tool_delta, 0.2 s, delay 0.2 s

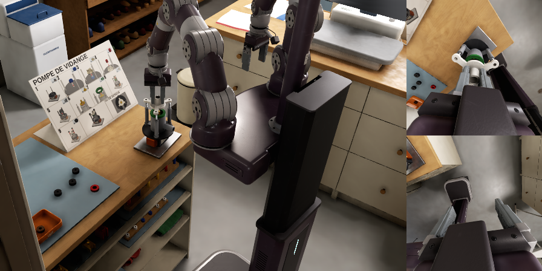R 246 850 1540, 0 100 0, 67 0 74, 94. L -112 956 1413, 0 100 0, 100 0 6, 25. Base. Camera 1159, 4 62 78, 100 -6 0

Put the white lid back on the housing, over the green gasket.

R500500500500500500500 L501501506500500500490 B500500500
